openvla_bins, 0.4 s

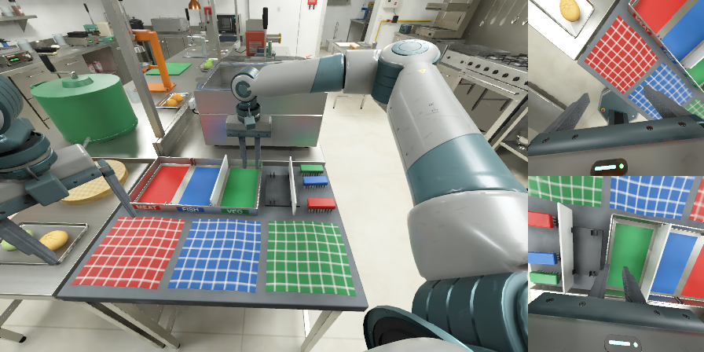R -44 -40 689, -1 75 66, -100 -4 3, 30. L -335 109 400, 0 75 66, 68 -48 56, 128. Base. Camera 540, 0 -75 -66

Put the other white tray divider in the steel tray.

185 132 126 128 125 126 60 128 128 128 128 128 128 255 128 128 128
